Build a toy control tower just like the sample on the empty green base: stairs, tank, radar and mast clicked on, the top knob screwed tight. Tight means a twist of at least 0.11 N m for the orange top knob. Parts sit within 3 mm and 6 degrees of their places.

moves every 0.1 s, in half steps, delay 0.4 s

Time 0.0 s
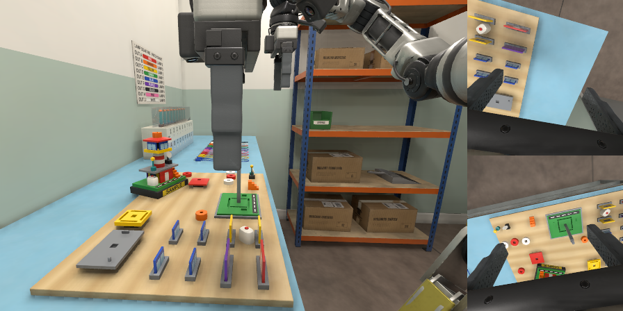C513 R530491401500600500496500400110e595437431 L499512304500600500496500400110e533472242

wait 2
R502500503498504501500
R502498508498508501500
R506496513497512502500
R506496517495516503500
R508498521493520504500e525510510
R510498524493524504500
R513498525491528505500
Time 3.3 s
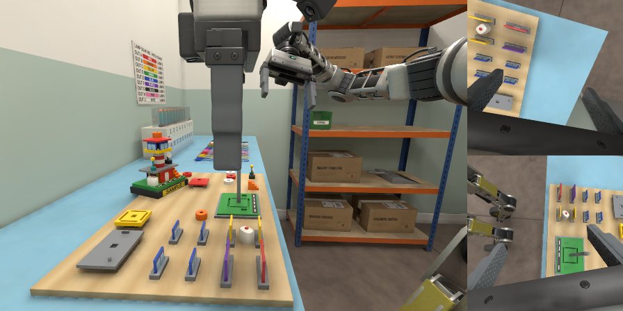C513 R532498382493578438404479483110e594486449 L499512304500600500496500400110e533471242

R507494461511506491500e465474484
R505494466512506493500e469468484
R506494471513506494500e475468485
R504498476513506494500e477472486
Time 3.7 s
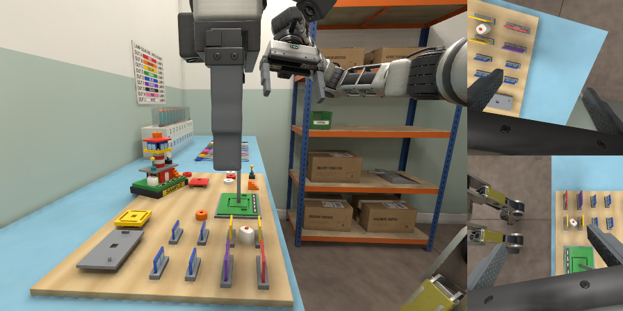C513 R532496370500582442402490486110e582483446 L499512304500600500496500400110e533471242

R505498481511506495500e483474487
R505498485510506497500e488474488
R504498488508504498500e490482492
R502498492506502499500e491488494
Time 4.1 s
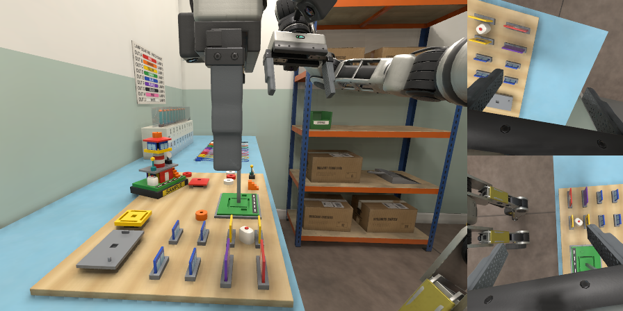C513 R533495363502587451401496490110e575476442 L499512304500600500496500400110e533471242

R502500496503502498500e494492494
R502500499502502499500e499496498
R500500500e499498498
Re503496501
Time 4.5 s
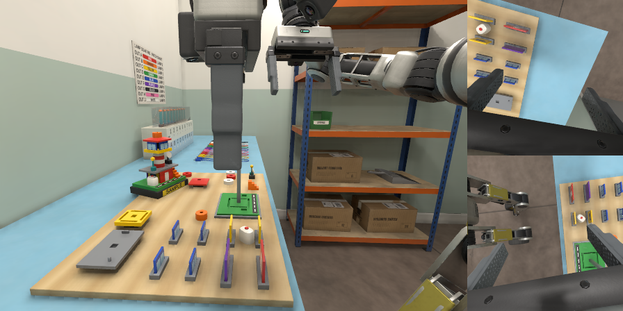C513 R534495360502590457400500494110e572471440 L499512304500600500496500400110e533471242

hold
hold
B500500499
B500500494
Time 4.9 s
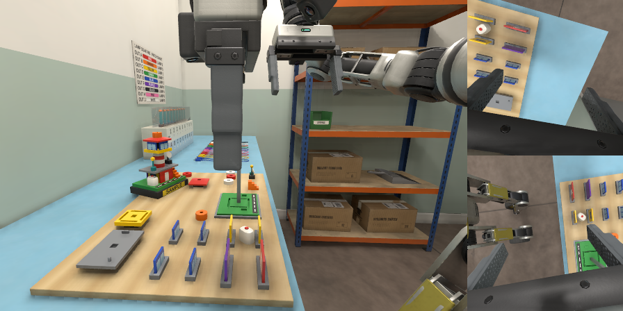C513 R534495360502591458400500495110e571469439 L499512304500600500496500400110e533471242

B500500487
B500500478
B500500470
L499500503 B500500462
B500500454
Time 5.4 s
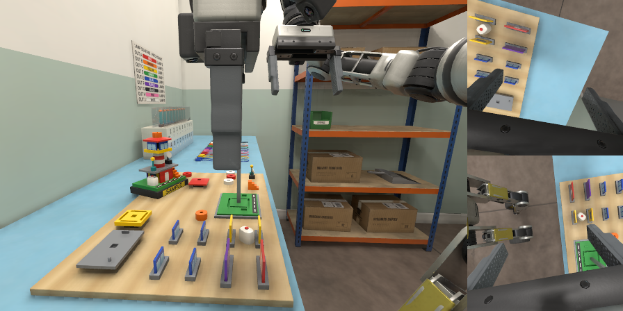C513 R535495360502591458400500496110e572469439 L499512305500600500495500400110e533471243

R501500502 B500500447
B500500442
B500500436
B500500431
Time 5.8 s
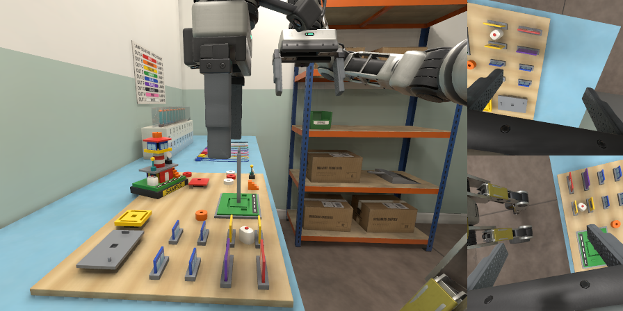C513 R538495367498591458400500505110e583469443 L498512316500600500487500401110e526471251

L501500501 B500500427
B500500424
B500500421
B500500420
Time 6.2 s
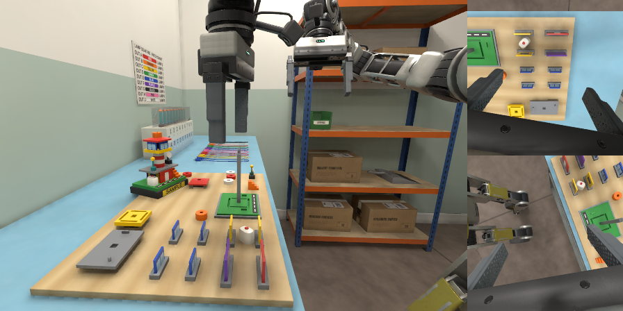C513 R548495381491591459403500522110e606469447 L499512337500600500469500405110e515471268

B500500419
B500500420
B500500421
B500500423
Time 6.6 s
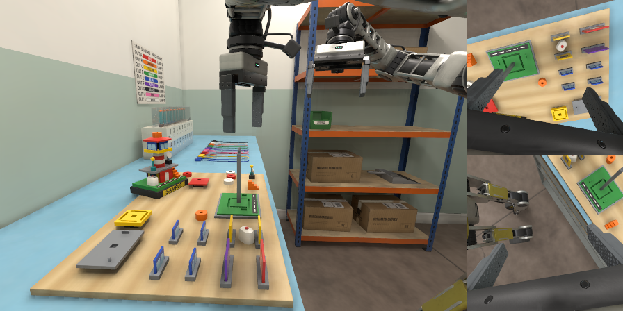C513 R564495395481591462410500544110e636469447 L506512365500600500448500415110e506471294

B500500426
B500500429
R500500500 B500500434
B500500440
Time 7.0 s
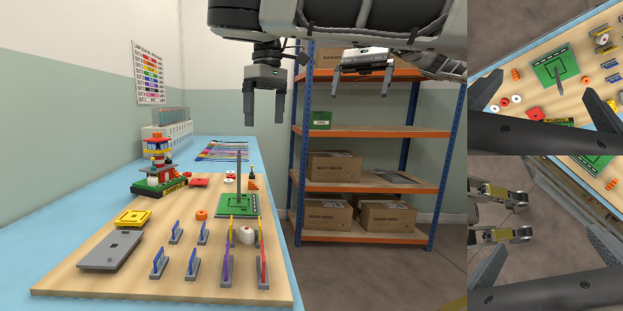C513 R585495406473591468424500565110e666469438 L521512391500600500428500430110e503471322

B500500446
B500500452
B500500459
L498500500 B500500467
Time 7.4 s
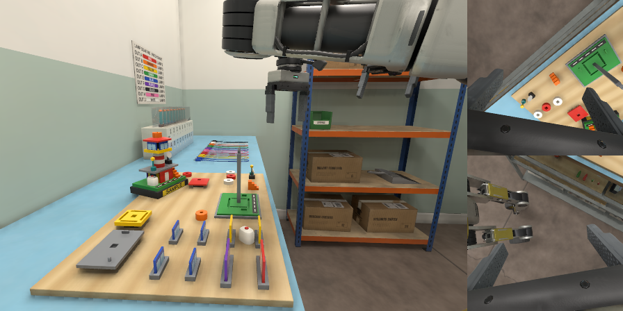C513 R604495411466591475440500580110e691469425 L539512410500600500415500447110e506471347

R498500500 B500500475
L498500498 B500500483
R498500500 L498500498 B500500491
B504500498
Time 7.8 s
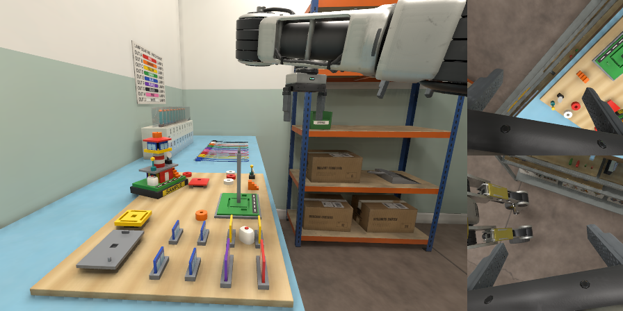C513 R618495412463591480453500588110e706469412 L553512421500600500408500461110e512471363

B514500501
B527500500
B539500500
B549500500
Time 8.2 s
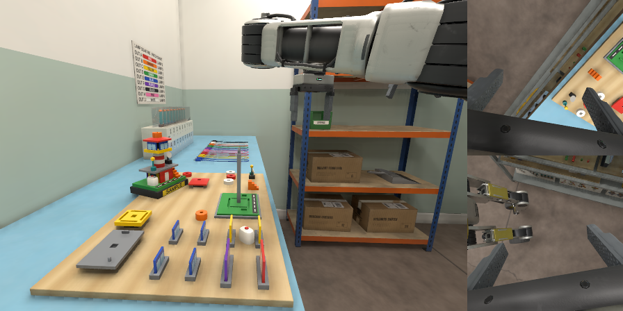C513 R623495412462591482458500591110e711469407 L559512424500600500406500466110e514471369

B556500500
B560500500
B561500500
B558500500
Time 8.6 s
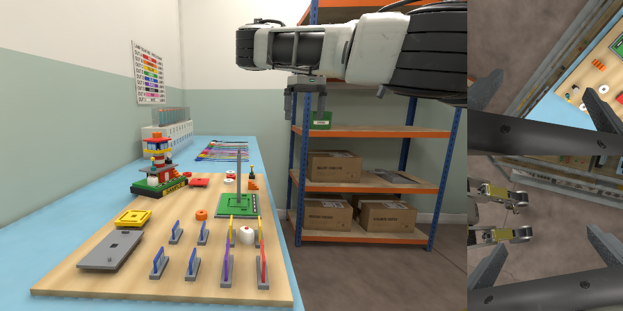C513 R620495422462591482458500591110e707469417 L555512434500600500406500466110e510471379

B552500500
B543500500
B532500500
B519500500
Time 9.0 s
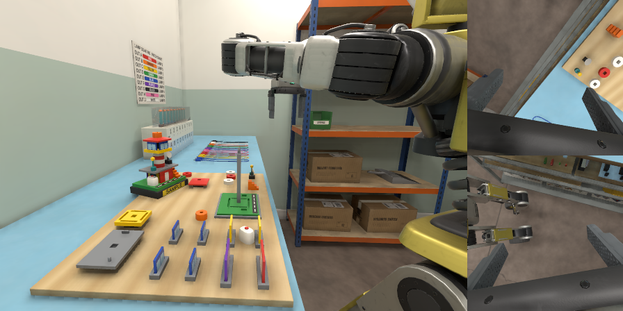C513 R611495447462591482458500591110e698469442 L546512459500600500406500466110e502471403

B507500501
B500500505
B499500513
B500500522
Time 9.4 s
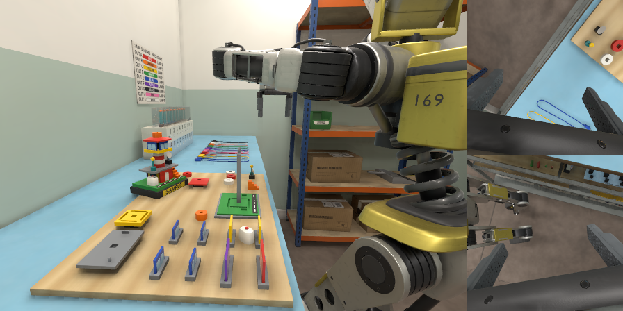C513 R604495466462591482458501591110e692469461 L539512478500600500406500466110e495471422

B500500530
R498500500 L498500498 B500500538
B501500546
B501500554
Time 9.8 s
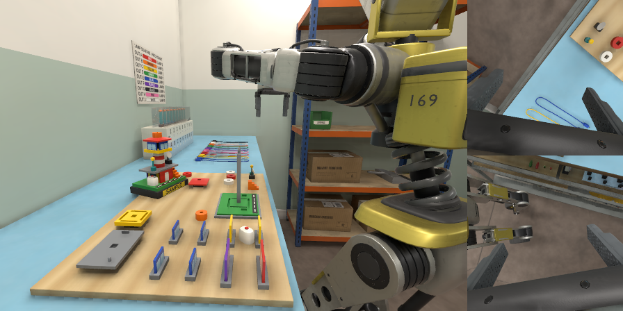C513 R602495467462591481456500590110e690469464 L537512478500600500407500464110e494471422

R498500500 B500500560
B500500565
B500500569
L498500500 B500500574
